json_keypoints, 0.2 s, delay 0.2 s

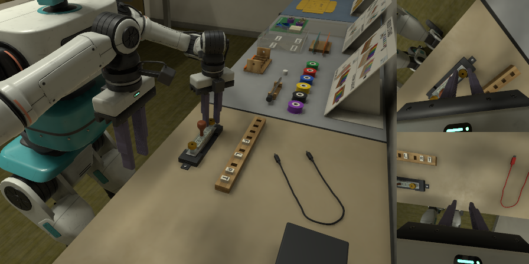R 355 -189 188, 0 0 -100, -7 -100 0, 39. L 392 197 51, 0 0 -100, 65 76 -1, 29. Base. Camera 664 -628 613, -29 77 -57, 93 36 0
{"right": {"points": [355.0, -189.3, 308.2, 357.5, -159.2, 188.3, 353.1, -218.2, 188.0]}, "left": {"points": [392.8, 198.0, 171.0, 408.2, 216.3, 50.9, 376.4, 178.7, 51.2]}, "base": [0.0, 0.0, 0.000]}

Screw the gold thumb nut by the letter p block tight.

{"right": {"points": [355.2, -189.3, 308.2, 357.5, -159.2, 188.3, 353.1, -218.2, 188.1]}, "left": {"points": [392.8, 198.0, 171.0, 406.4, 214.0, 50.8, 378.3, 180.9, 51.1]}}
